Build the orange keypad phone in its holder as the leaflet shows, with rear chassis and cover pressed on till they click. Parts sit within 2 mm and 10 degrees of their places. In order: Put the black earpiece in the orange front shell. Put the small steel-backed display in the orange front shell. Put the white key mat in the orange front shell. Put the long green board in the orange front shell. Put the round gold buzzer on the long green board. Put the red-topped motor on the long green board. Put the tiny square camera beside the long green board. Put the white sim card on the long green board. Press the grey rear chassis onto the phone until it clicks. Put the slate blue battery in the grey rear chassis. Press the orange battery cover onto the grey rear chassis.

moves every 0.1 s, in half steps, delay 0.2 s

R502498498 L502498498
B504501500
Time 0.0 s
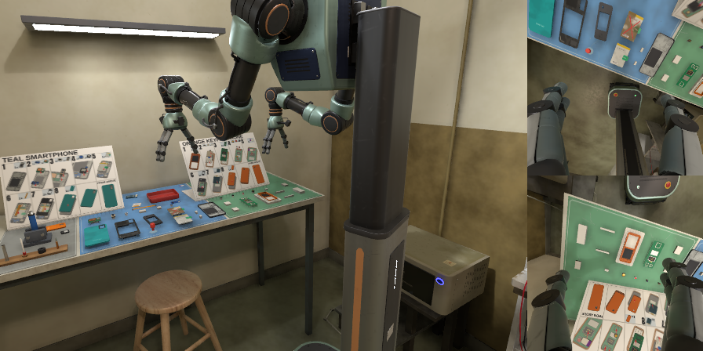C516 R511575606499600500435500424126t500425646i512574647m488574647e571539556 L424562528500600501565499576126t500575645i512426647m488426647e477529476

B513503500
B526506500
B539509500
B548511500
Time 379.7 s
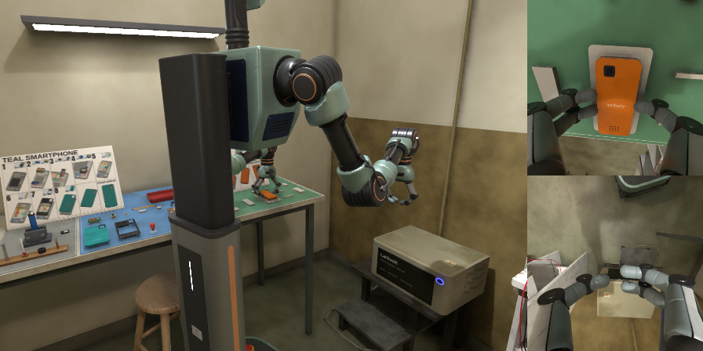C516 R616610514501600501439500579013t500485630i512514630m488515631e568576455 L502630598497600493586506551044t500532630i512470631m488471631e451581543

L498502500t500496499
L498502500i500503499m500503499
L498502500
L498504500
hold
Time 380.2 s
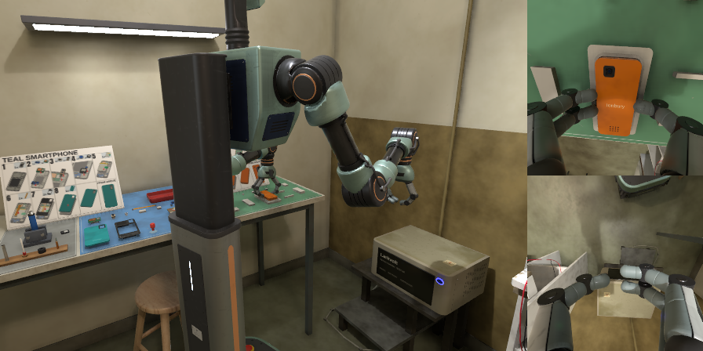C516 R616610514501600501439500579013t500485630i512514630m488515631e568576455 L502630598497600493586506551044t500531629i512470631m488471630e451581543

Lm500504499
Lt500496500i500504500m500505499
Li500505499
hold
hold
L496504499
L496506499
L498508498
L498510498
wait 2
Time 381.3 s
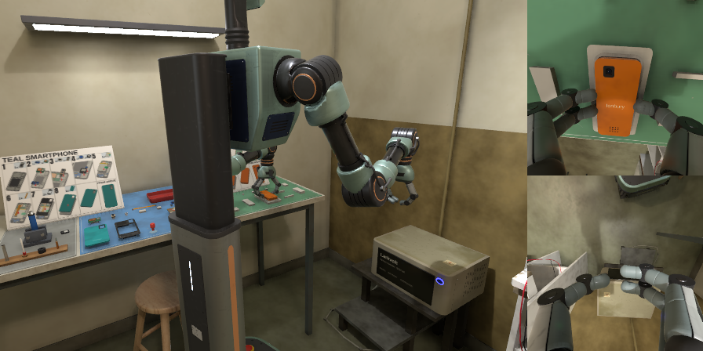C516 R616610514501600501439500579013t500485630i512514630m488515631e568576455 L502630598498600493586505551044t500531629i512470631m488471630e451581543

L496510499498500500500
hold
hold
L498506498
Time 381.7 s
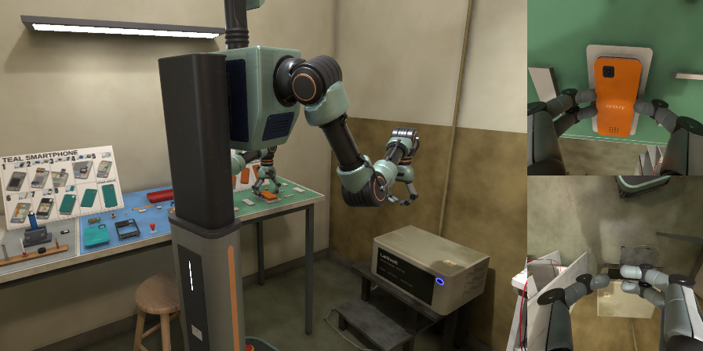C516 R616610514501600501439500579013t500485630i512514630m488515631e568576455 L502630598499600493586505551044t500531628i512470631m488470630e450581543

L498504498i500504499m500504499
L498502498t500498501i500503499m500503499
L498500498
L498498498
hold
L498496498
L498494498
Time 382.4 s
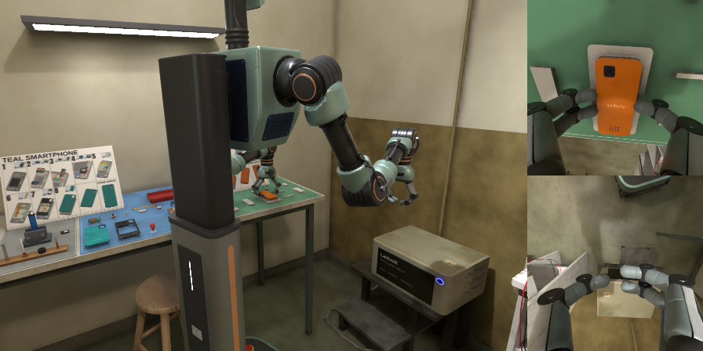C516 R616610514501600501439500579013t500485630i512514630m488515631e568576455 L502630598498600493586505551044t500532629i512471631m488471630e450581543

hold
hold
hold
Lm500501500
hold
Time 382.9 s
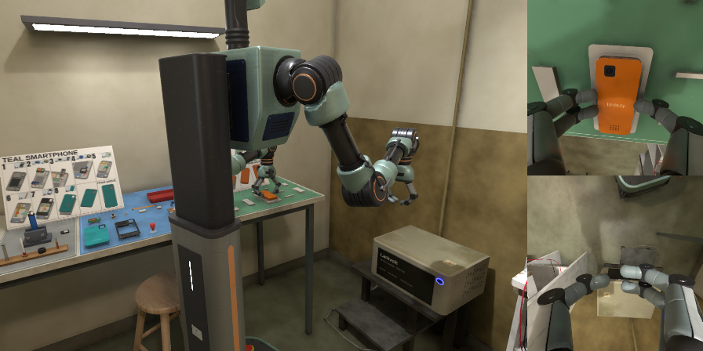C516 R616610514500600501439500579013t500485630i512514630m488515631e568576455 L502630597498600493586506551044t500532630i512471630m488472630e450581543

hold
hold
L498496498
L498494498
L498494500
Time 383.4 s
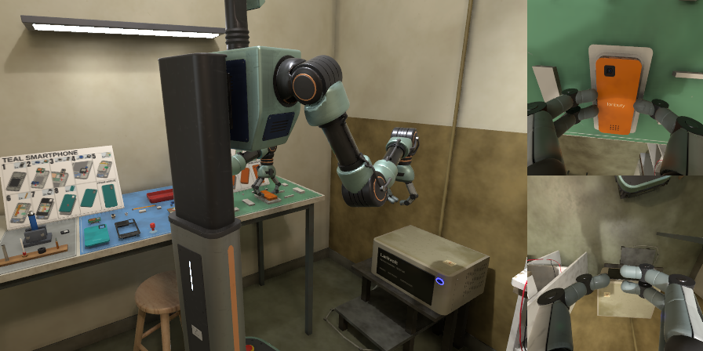C516 R616610514501600501439500579013t500485630i512514630m488515631e568576455 L502629597498600493586506551044t500532630i512471630m488472630e451581543

Lt500496499m500502500
Li500502500
hold
Lt500497499
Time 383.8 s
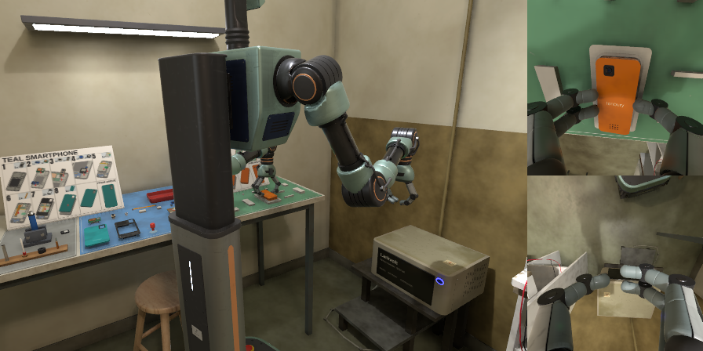C516 R616610514501600501439500579013t500485630i512514630m488515631e568576455 L502629598498600493586506551042t500531630i512472630m488472630e451581543

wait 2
L498500498t500498499i500501500
L498502498m500501500
L500504498500500502500
L500506498
L500506500498500500500
L500506500
hold
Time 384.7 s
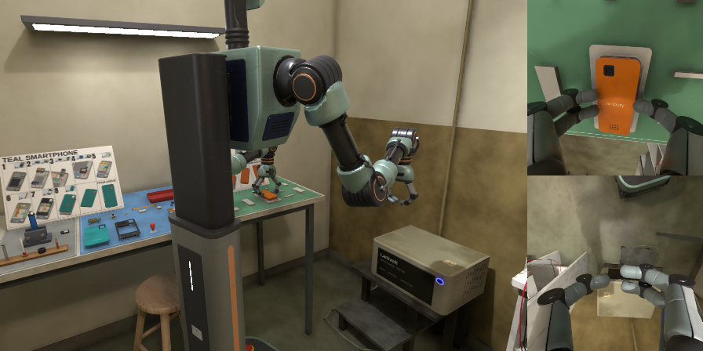C516 R616610514501600501439500579013t500485630i512514630m488515631e568576455 L502629598497600493586507551042t500531630i512472630m488472630e451581543

hold
Lt500497499m500502500
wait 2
L500506500500500500500
L500504500498500502500
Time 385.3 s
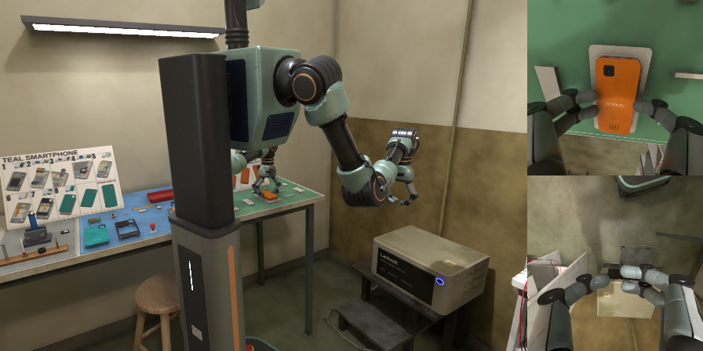C516 R616610514501600501439500579013t500485630i512514630m488515631e568576455 L502629598496600492586507551042t500531630i512472629m488472630e452581544

L500504500497500505500
hold
L500504498498500502500i500501501
hold
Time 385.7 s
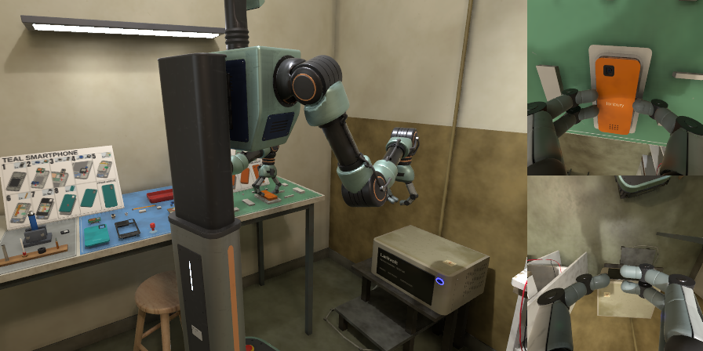C516 R616610514501600501439500579013t500485630i512514630m488515631e568576455 L502629598493599490586511551042t500531630i512471629m488472630e453581544

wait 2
Lt500499500m500501500
L498504500t500501500i500499500m500499500
Lt500502500i500498500m500498500
Lt500502500
hold
Li500499501m500498501
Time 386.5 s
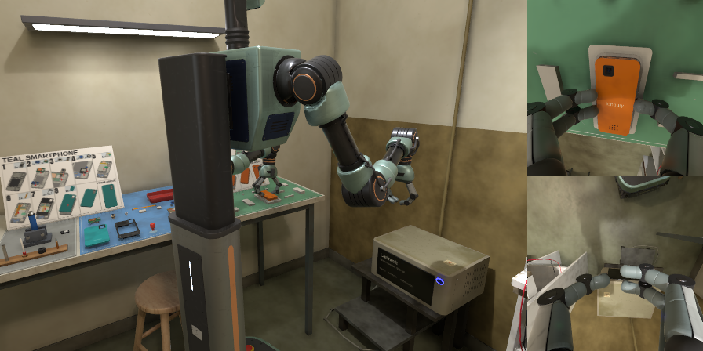C516 R616610514500600501439500579013t500485630i512514630m488515631e568576455 L502630598493599490585512551045t500532629i512470629m488471629e454581545

L498500498i500499501
Lt500502500m500498501
L498498498
hold
Li500501500
Lt500500501
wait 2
R498494498 L498496500
R498484498e500484502 L498484500e500484502
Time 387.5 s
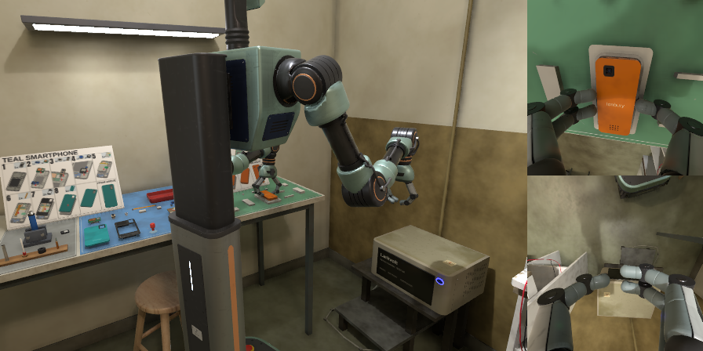C516 R616610514501600501439500579013t500485630i512514630m488515631e568576455 L502630598493599490585511551047t500534630i512470630m488469630e454581544

R498466500e500466502 L500468500e502466502
R500452500e501454504 L500452498t500499499i500499500e502454502
R498442498e505452503 L498442498e502452502
R498444498e505452503 L498444498e500454502
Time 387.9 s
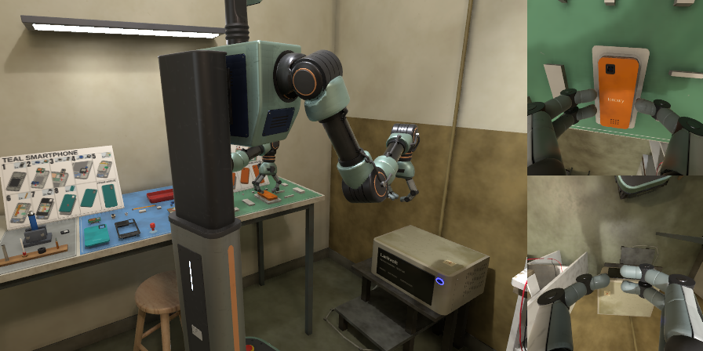C516 R616606514500600501439500579013t500485630i512514630m488515631e568573455 L502625598493599490585511551047t500534630i512470630m488469630e454578545

R498448498e503454504 L498450498e502454502
R498456498e500456502 L500458498e502456502
R500456500e500456502 L500456500e502456502
R500458498e500456502 L498456500e500456502
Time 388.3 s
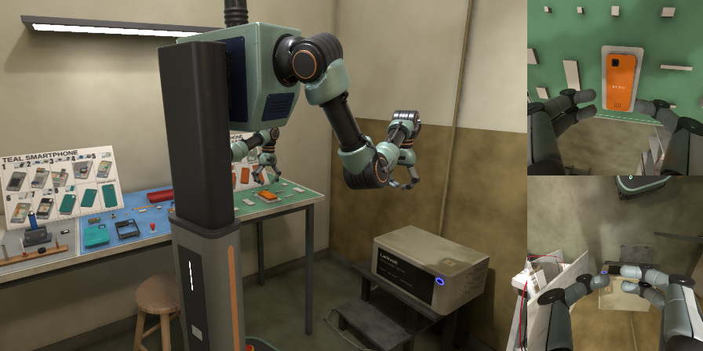C516 R616595514501600501439500579013t500485630i512514630m488515631e568563455 L502614598493599490586511551047t500533629i512469630m488469630e454568545

R498458498e500456502 L498458498e500456502
R498466498e496458501 L498466498e500456500
R498480498
L498494498
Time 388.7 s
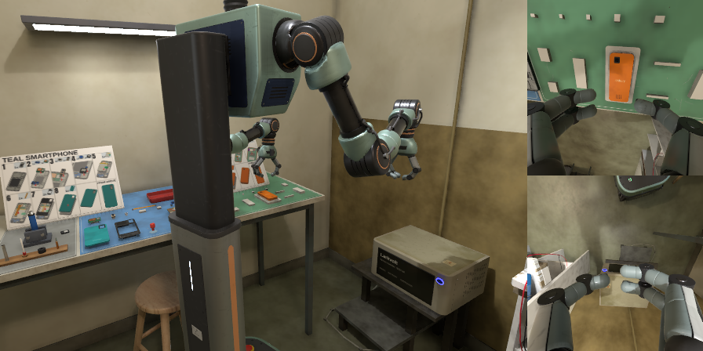C516 R616586514501600501439500579013t500485630i512514630m488515631e568554455 L502606598493599490586511551047t500533629i512469630m488469630e454559545

hold
hold
hold
L495496493502504498500t500501502i500497504m500496504
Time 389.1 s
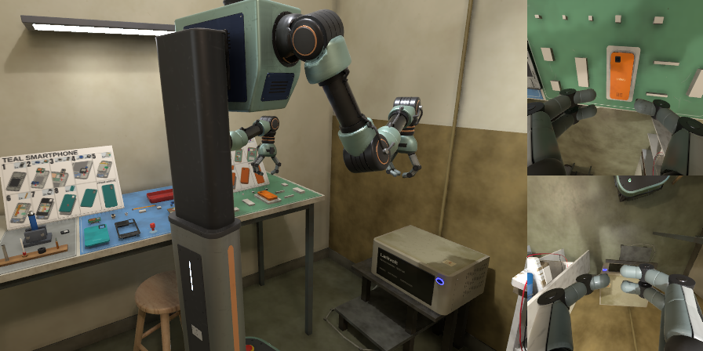C516 R616585514500600501439500579013t500485630i512514630m488515631e568551455 L502605598493599490585511551047t500533629i512469630m488469630e454556545

L490494485504506497500t500505509i500488515m500488515
L484496476503510495500t500516515i500482515m500482515
L480494473505512495500t500524513i500480510m500480510
L477494469505512495500t500528508i500477504m500477504
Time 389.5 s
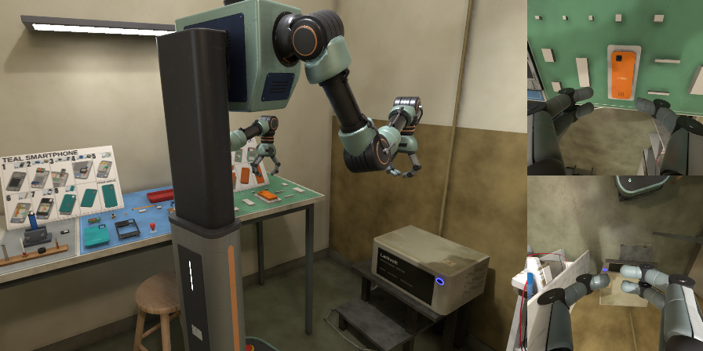C516 R616585514500600501439500579013t500485630i512514630m488515631e568551455 L501604597494599491587510549053t500534632i512464636m488464636e452557543

R498498500 L477494467505512495500t500524503i500478502m500478502
L477496469505512495500i500485501m500485501
L477496469505512495500i500490500m500491500
L480496473505512495500t500505499m500495499
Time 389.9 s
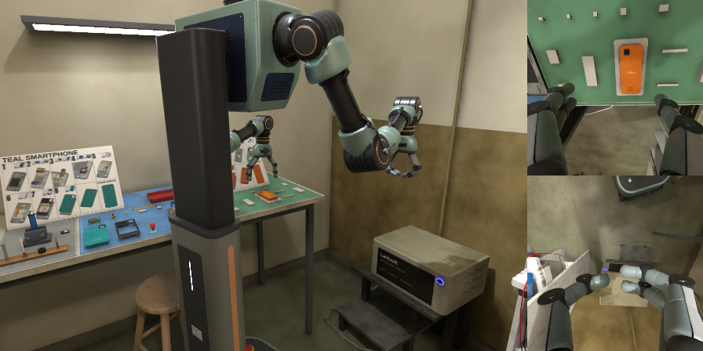C516 R616585514500600501439500579013t500485630i512514630m488515631e568551455 L497603590497600496591504541119t500568646i512433647m488432647e447559535

L482494476505510495500t500504499
L487496482503508495500m500499500
L492496487t500501500
hold
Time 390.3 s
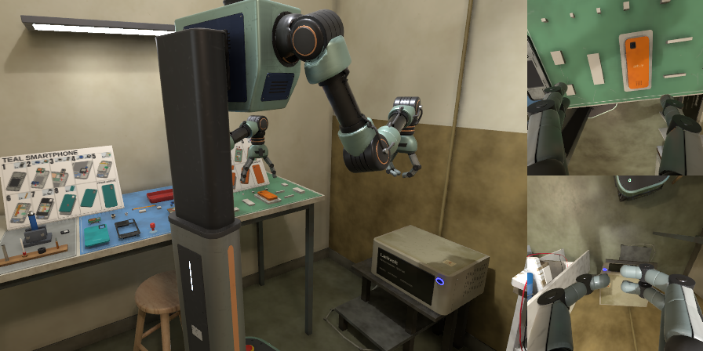C516 R616585514501600501439500579013t500485630i512514630m488515631e568551455 L493603585500600500594500534126t500575645i512426647m488426646e441560528

L498498498500502500500
hold
hold
hold
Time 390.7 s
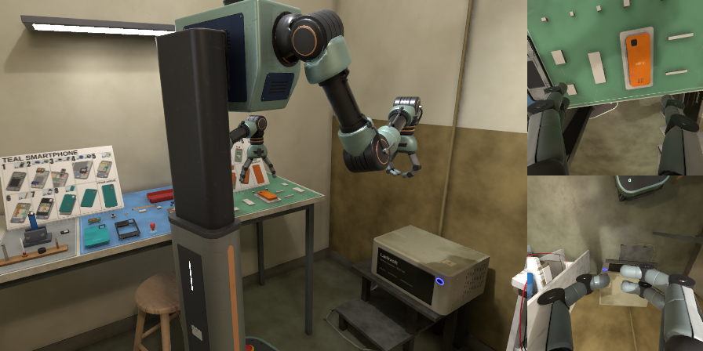C516 R616585514501600501439500579013t500485630i512514630m488515631e568551455 L493603584501600500595499532126t500575645i512426647m488426647e440560527

hold
L498498498
hold
hold
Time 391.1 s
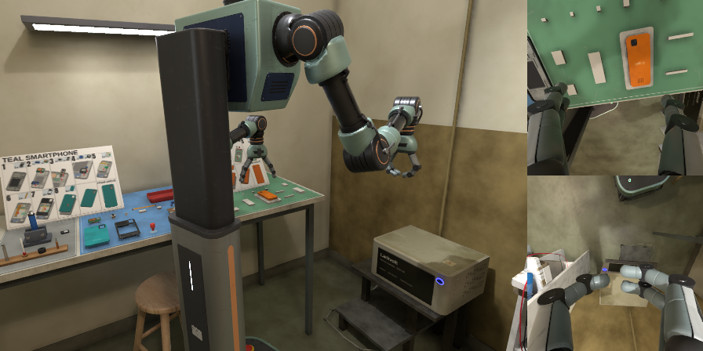C516 R616585514501600501439500579013t500485630i512514630m488515631e568551455 L492603584501600500595499532126t500575645i512426647m488426647e440560527

hold
hold
hold
hold
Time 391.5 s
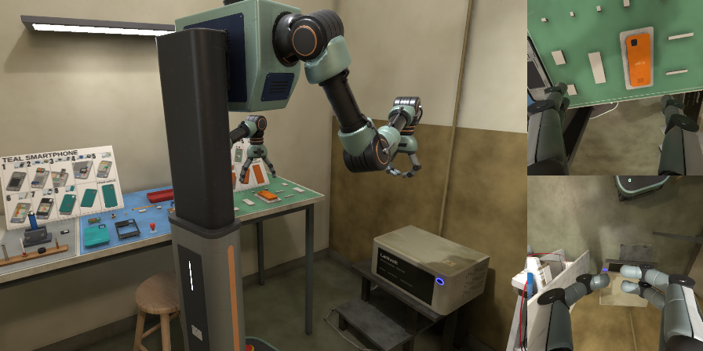C516 R616585514501600501439500579013t500485630i512514630m488515631e568551455 L492602584501600500595499532126t500575645i512426647m488426647e439560527

done
